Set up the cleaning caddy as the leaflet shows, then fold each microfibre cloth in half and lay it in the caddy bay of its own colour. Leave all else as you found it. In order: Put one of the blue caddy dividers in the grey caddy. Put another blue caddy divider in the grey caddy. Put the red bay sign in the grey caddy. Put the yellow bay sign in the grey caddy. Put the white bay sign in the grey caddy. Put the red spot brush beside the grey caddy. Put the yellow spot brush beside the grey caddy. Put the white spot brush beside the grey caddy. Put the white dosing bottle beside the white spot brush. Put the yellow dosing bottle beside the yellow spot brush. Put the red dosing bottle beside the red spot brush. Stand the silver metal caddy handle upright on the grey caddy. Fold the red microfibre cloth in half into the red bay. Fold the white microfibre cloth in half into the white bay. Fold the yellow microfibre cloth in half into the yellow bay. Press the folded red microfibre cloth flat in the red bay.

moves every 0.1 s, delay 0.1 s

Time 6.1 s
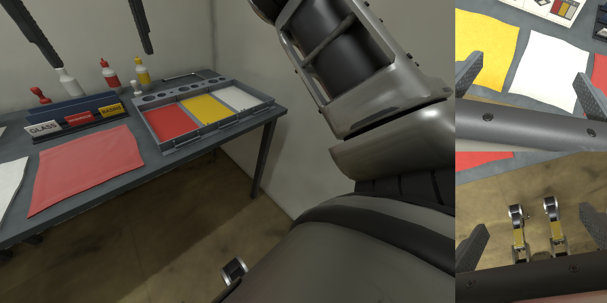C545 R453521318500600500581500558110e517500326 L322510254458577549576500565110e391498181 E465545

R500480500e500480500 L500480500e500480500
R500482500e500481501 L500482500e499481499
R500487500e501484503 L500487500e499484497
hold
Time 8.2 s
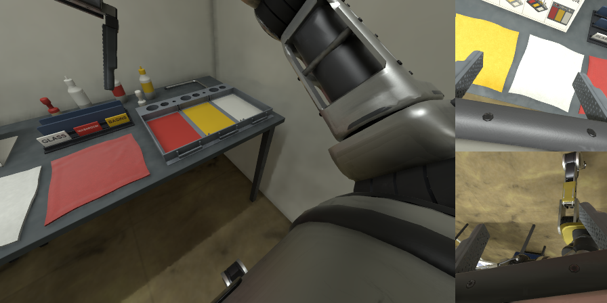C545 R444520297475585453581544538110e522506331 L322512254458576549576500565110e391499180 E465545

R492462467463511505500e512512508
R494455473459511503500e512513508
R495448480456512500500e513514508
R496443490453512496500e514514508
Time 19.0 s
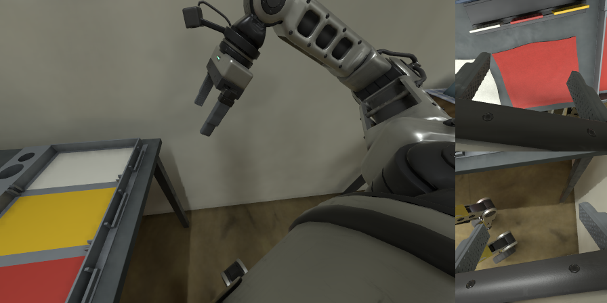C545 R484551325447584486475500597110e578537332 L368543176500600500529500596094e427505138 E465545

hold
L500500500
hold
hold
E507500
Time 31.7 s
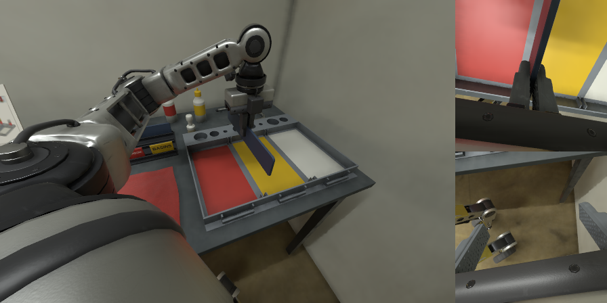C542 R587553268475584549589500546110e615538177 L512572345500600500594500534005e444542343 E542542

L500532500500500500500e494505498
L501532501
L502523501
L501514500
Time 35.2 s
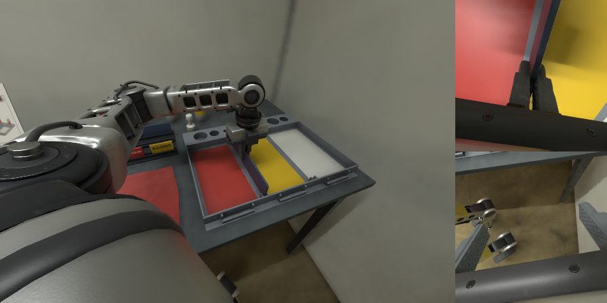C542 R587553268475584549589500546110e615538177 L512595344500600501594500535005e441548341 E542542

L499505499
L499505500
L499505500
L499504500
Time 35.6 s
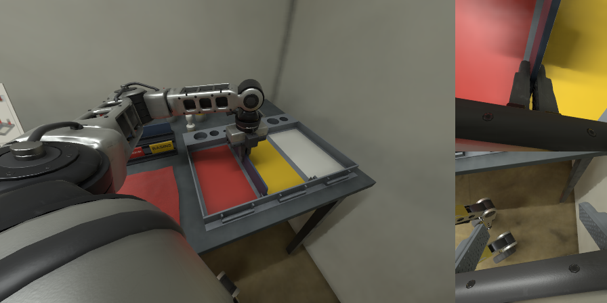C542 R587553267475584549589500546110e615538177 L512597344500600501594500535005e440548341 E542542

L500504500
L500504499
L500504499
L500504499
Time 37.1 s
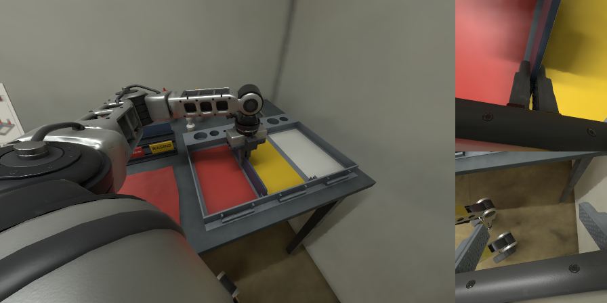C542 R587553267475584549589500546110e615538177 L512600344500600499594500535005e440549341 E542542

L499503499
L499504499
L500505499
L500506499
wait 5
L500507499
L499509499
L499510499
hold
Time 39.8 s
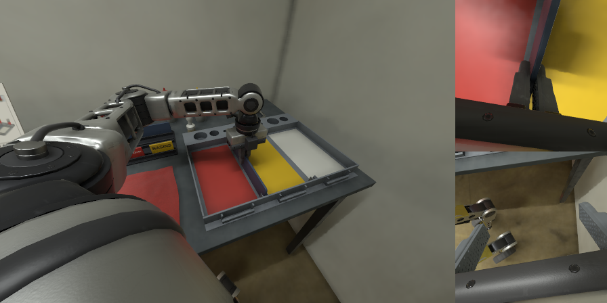C542 R587553268475584549589500546110e615538177 L512599344500600500594500535005e440549341 E542542

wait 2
L500500500
L500502500
L500503500
L500504500
hold
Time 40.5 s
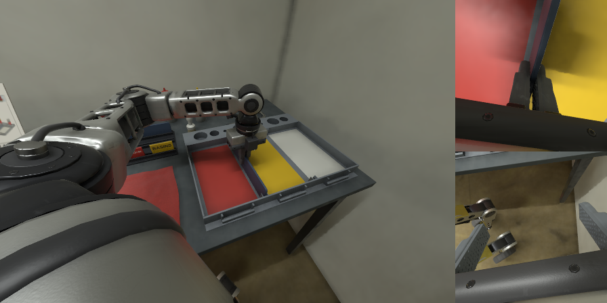C542 R587553268475584549589500546110e615538177 L512600344500600500594500535005e441550341 E542542

hold
hold
L500500500500500500500
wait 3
L500500500500500500528
hold
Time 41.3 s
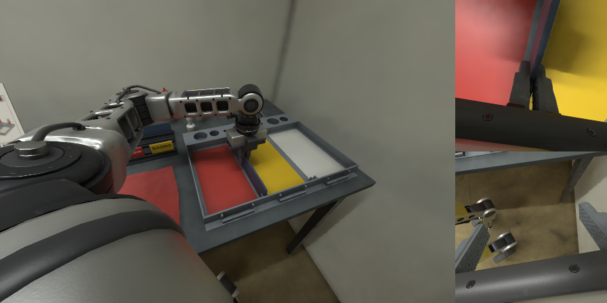C542 R587553267475584549589500546110e615538177 L512600344500600499594500535005e440550341 E542542

hold
hold
hold
L500501499501500500500
hold
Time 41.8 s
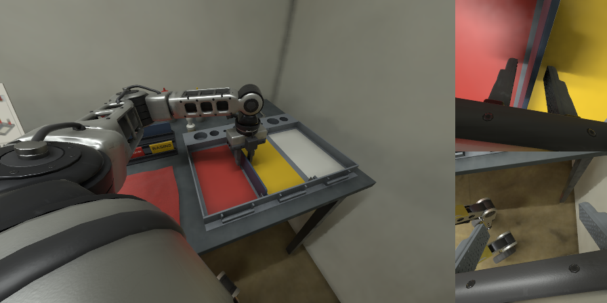C542 R587553268475584549589500546110e615538177 L512600344500600500594500535033e440550341 E542542

hold
hold
L500489500
L500477500
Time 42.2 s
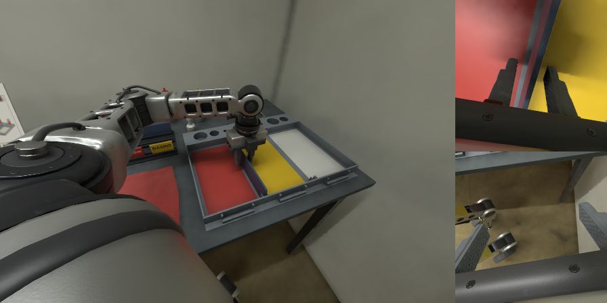C542 R587553268475584549589500546110e615538177 L512600344500600500594500535033e440550341 E542542

L498468501
L494465502
L485470505500505500500
L476479509500512501500
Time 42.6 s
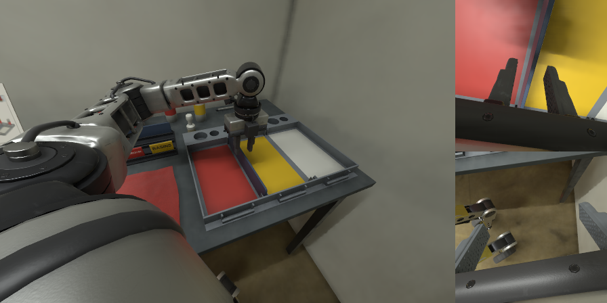C542 R587553268475584549589500546110e615538177 L510586345500600500594500534033e440546341 E542542

L468490513500515501500
L463497515500516500500
L460501514499517500500
L459501513500518500500
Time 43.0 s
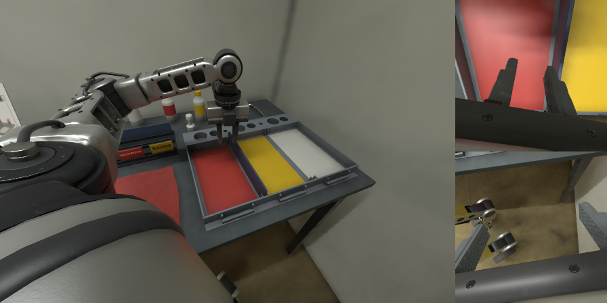C542 R587553268475584549589500546110e615538177 L496582350500600500599500512033e429542338 E542542

L459500514500518500500
L459500516500517500500
L459499516500517501500
L459498515500517501500
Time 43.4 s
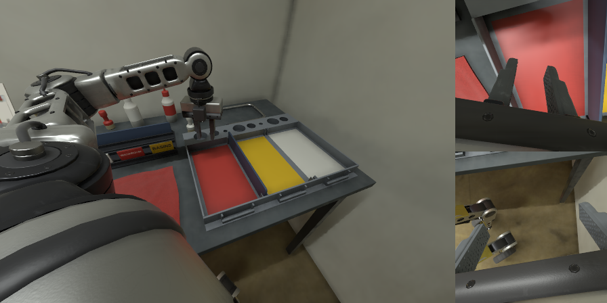C542 R587553268475584549589500546110e615538177 L478582356500600500599500487033e414539329 E542542

L460497515500517500500
L460497515500517500500
L460497515500518500500
L459497514500518501500
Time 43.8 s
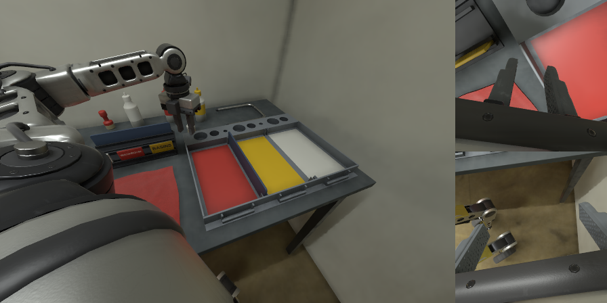C542 R587553267475584549589500546110e615538177 L461581362500600500592500462033e405534320 E542542

L459498514500517501500
L459499514500517500500e489497486
L459499514500518500500
L459499514500518500500
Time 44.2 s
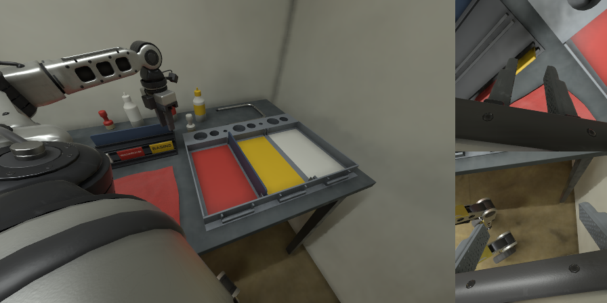C542 R587553268475584549589500546110e615538177 L443580368500600500580500440033e399532313 E542542

L459500514500517501500
L459500514501517501500
L460500513501518500500
L460500512500518500500
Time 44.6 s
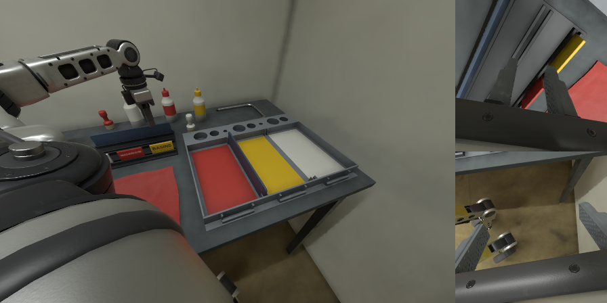C542 R587554267475584549589500546110e615538177 L428580374500600500564500423033e396530309 E542542

L461499515500517501500
L462500516500516501500
L466509514500513500500
L471520509500510500500
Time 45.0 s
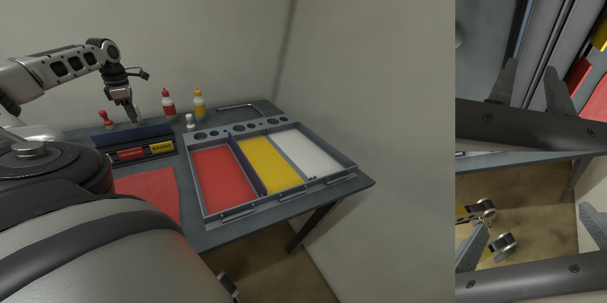C542 R587554267475584549589500546110e615538177 L411580380500600500543500410033e396530309 E542542

L480522505
L489517503
L496509502
hold
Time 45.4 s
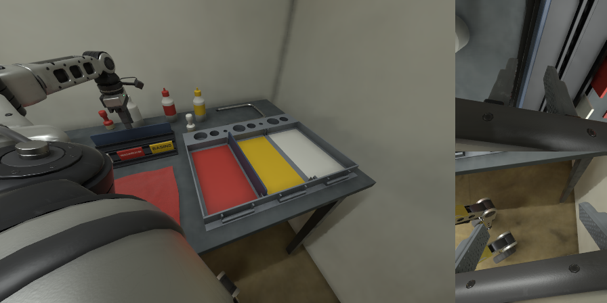C542 R587553267475584549589500546110e615538177 L401588382500600500535500406033e397531310 E542542

hold
hold
L500506500501501500497
L500513500501501500495
L499518500
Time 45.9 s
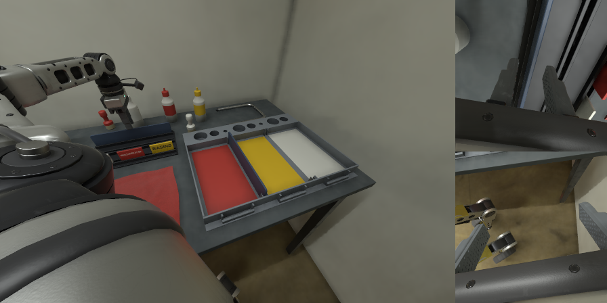C542 R587554267475584549589500546110e615538177 L401589383500600500535500406031e397531310 E542542

L500519500500500500496
L500516500
L500512500500500500489
L500508500
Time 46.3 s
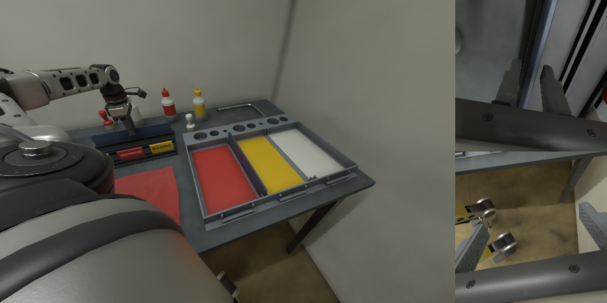C542 R587553267475584549589500546110e615538177 L401597382500600501534501406024e397531311 E542542

L500505500
hold
hold
L500500500500500500487
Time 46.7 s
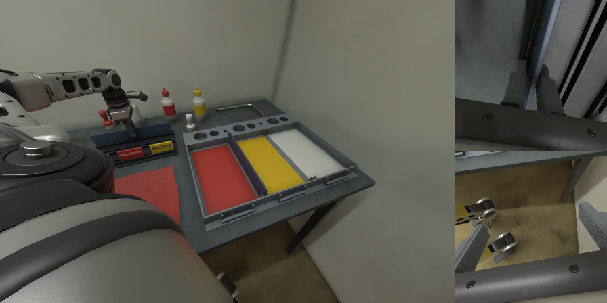C542 R587553268475584549589500546110e615538177 L401599382500600501534501406013e398531311 E542542

hold
hold
hold
hold
hold
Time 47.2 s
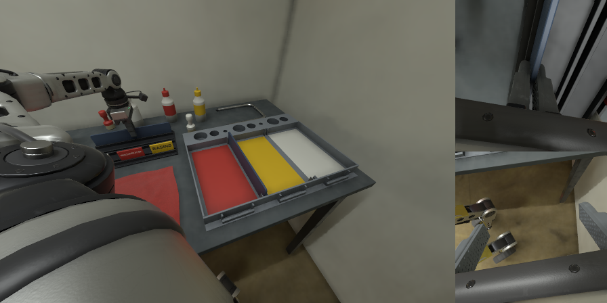C542 R587554268475584549589500546110e615538177 L401599382500600500534500406005e398531311 E542542

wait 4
L499494501
L499488501
L500484501
L500483502
L501481501
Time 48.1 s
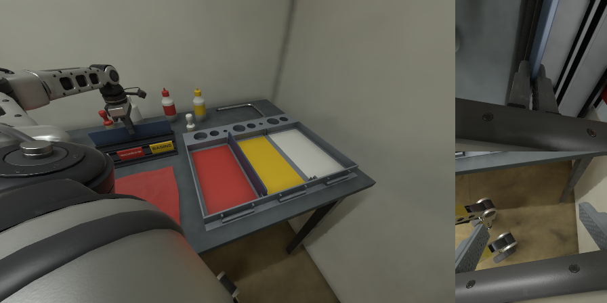C542 R587553268475584549589500546110e615538177 L401596382500600500534500406005e397531311 E542542

L502477499
L505470498
L509465497500499500500e499502499
L521474495500494500500
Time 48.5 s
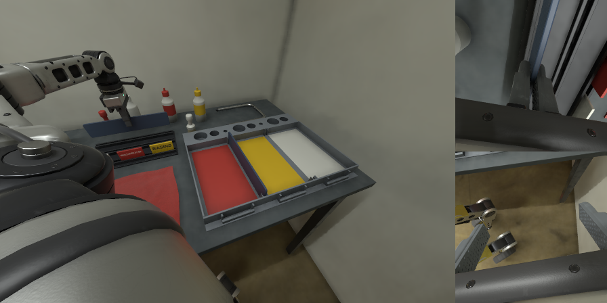C542 R587553267475584549589500546110e615538177 L402587382500600501534501406005e397530310 E542542

L533487494500489500500
L541496494499487500500
L544500494499487499500
L545501493500487499500
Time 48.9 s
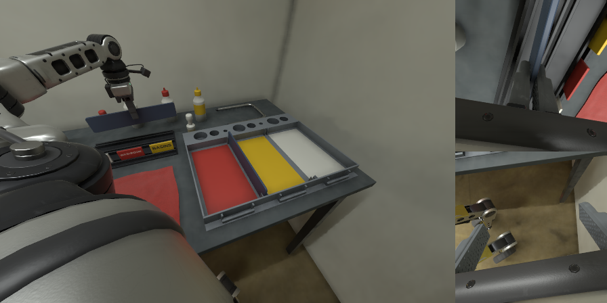C542 R587553268475584549589500546110e615538177 L414578380499600501546501411005e397530310 E542542

L544501493500486500500
L545500492500486500500
L546501492500486499500
L545502493499486499500
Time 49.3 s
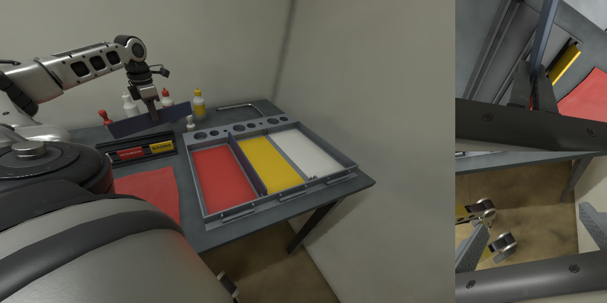C542 R587553268475584549589500546110e615538177 L434578377500600501563501423005e400532314 E542542

L545501494499486500500
L546499493500487500500
L547496492500487500500
L546496492500486499500
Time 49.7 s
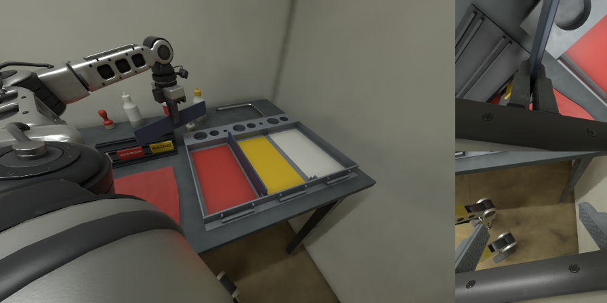C542 R587553267475584549589500546110e615538177 L453579374499600500578501437005e406535321 E542542

L546497492500486499500
L546498492500486500500e526506520
L547500493500487500500e530505521
L547501492500487500500
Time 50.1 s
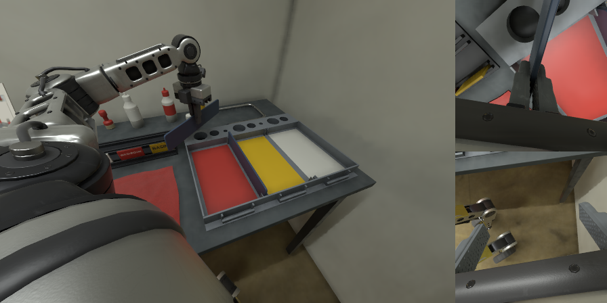C542 R587554267475584549589500546110e615538177 L473578371500600500589500454005e416539330 E542542

L547500491500486499500
L546499492500486499500
L545500495500486500500
L545501495500487500500
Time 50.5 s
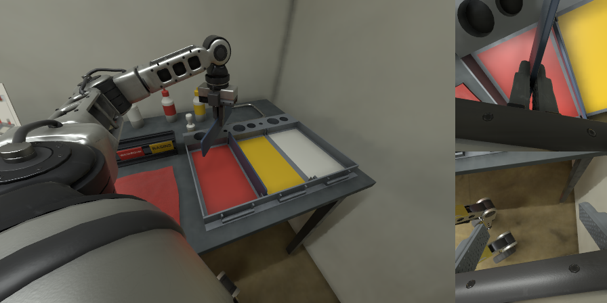C542 R587553267475584549589500546110e615538177 L491578368500600500596500471005e430541338 E542542

L546502493500487499500
L545502492500486499500
L544502492501486500500
L544502492501487500500e540498504
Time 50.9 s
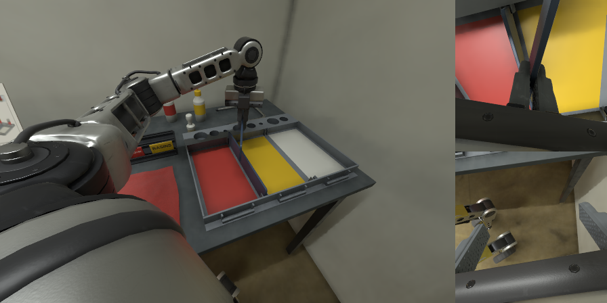C542 R587553268475584549589500546110e615538177 L511578366500600500600500491005e447544343 E542542

L544502492500487500500
L545502492500486499500
L546502492500486499500
L546501492500487499500
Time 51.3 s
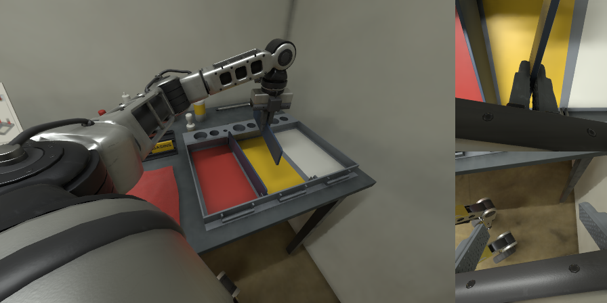C542 R587553267475584549589500546110e615538177 L532579362500600500599500514005e465543344 E542542

L544502492501488500500
L534512495501490500500
L522523498500494499500
L509525501500497499500
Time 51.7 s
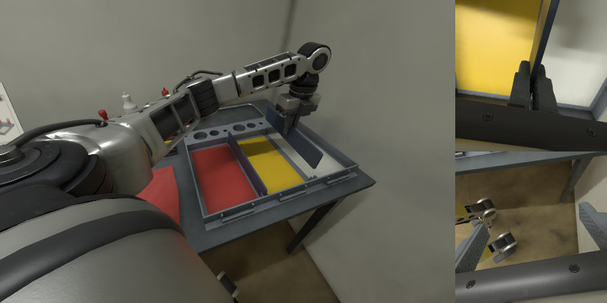C542 R587553268475584549589500546110e615538177 L549580359500600500595500530005e483543340 E542542

L503518500
L500509499
hold
hold
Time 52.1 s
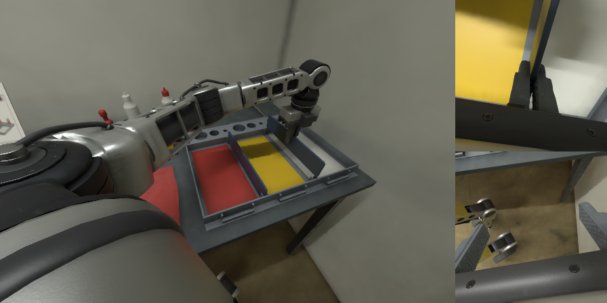C542 R587553268475584549589500546110e615538177 L553589359500600500594500534005e484547339 E542542

hold
L500500500
L500501500
L500502499
L500503499
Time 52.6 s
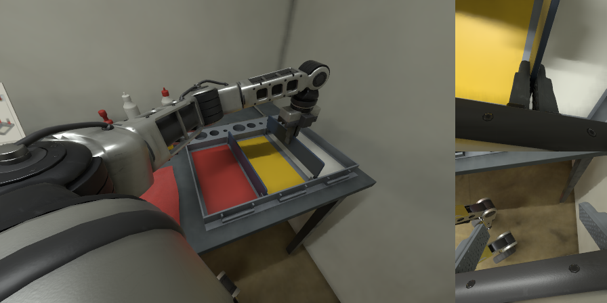C542 R587553267475584549589500546110e615538177 L553590359500600500594500534005e484547339 E542542

L499504500
L499504500
L500504500
L500505499
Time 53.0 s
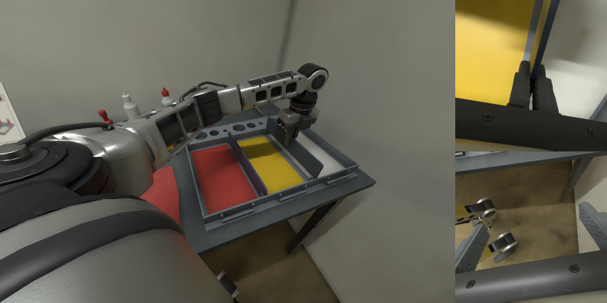C542 R587553267475584549589500546110e615538177 L553591359501600500594499534005e484548339 E542542

L500506499
L500507499
L500499500500500500500
L500497499501500501500
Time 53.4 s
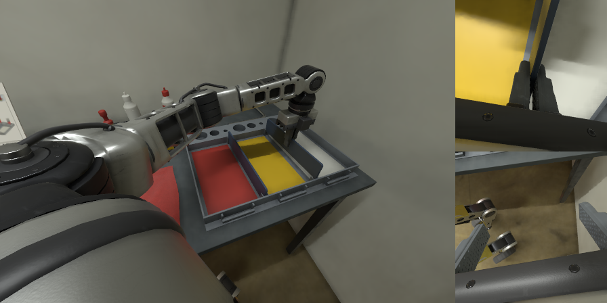C542 R587553267475584549589500546110e615538177 L553593359501600498594499534005e483549339 E542542

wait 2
L500500500
hold
L500500500501500501500
hold
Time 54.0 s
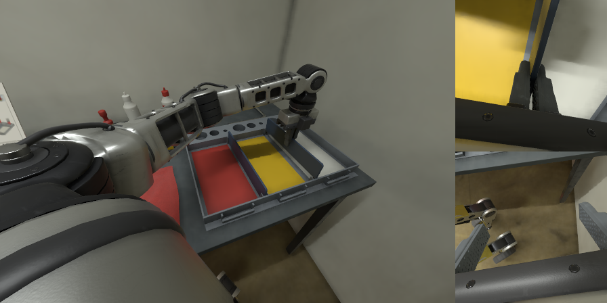C542 R587553267475584549589500546110e615538177 L552592359501600499594500534005e484548339 E542542

L501500500
hold
L501501500
L501503500
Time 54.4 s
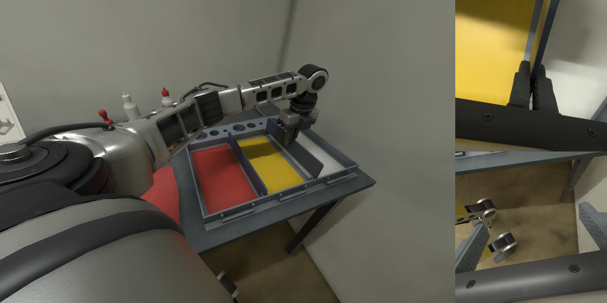C542 R587553267475584549589500546110e615538177 L553592359500600500594500534005e484548339 E542542

L501505500
L501506500
L501507499
L501508499
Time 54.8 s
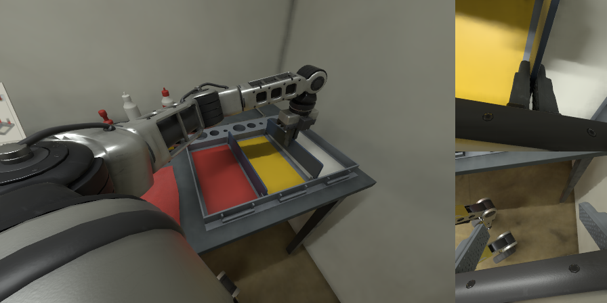C542 R587553268475584549589500546110e615538177 L553593359500600499594500534005e484548339 E542542

L500500500500500500500
L501498499501500500500
hold
L500499500
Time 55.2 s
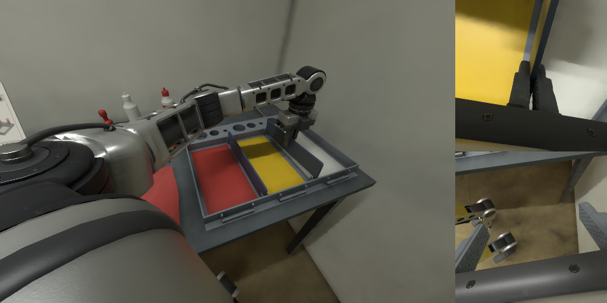C542 R587553267475584549589500546110e615538177 L553593359500600499594500534005e484549339 E542542

hold
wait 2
L500499500501500501500
L500499501
hold
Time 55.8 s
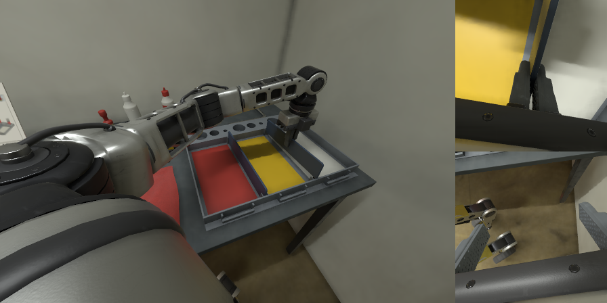C542 R587553267475584549589500546110e615538177 L553593359500600500594500534005e484549339 E542542

hold
L500499501
L500499502
hold
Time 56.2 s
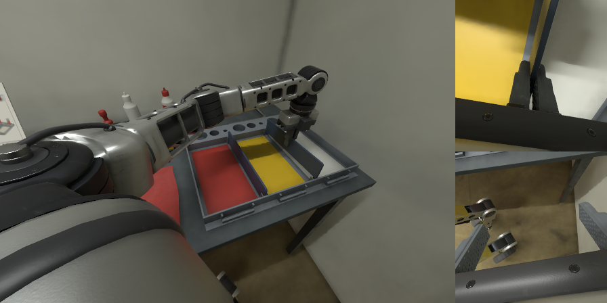C542 R587553268475584549589500546110e615538177 L553593360499600500594500534005e485548339 E542542

L500499502
hold
L499500501
L499500501
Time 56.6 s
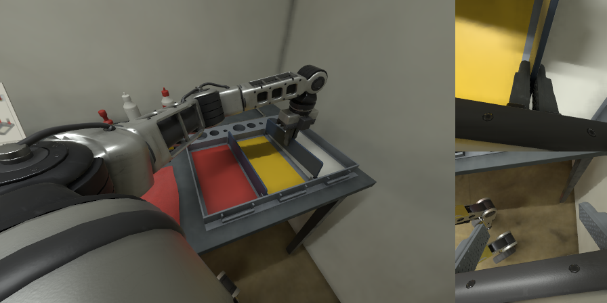C542 R587553268475584549589500546110e615538177 L553593360499600500594500535005e485548339 E542542

L499500502
hold
L499500502
hold
L500500500
hold
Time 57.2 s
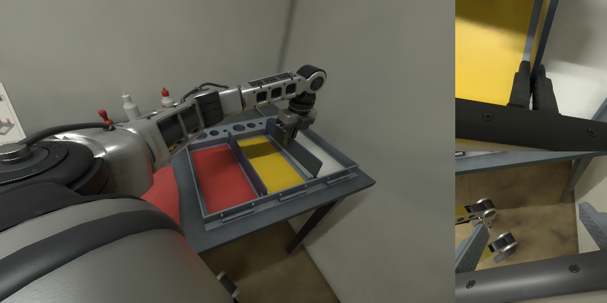C542 R587553268475584549589500546110e615538177 L552593361500600500594500534005e484548339 E542542

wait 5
L500501500501500500500
L500502500
L500502500502500500500
L500503499502500501500
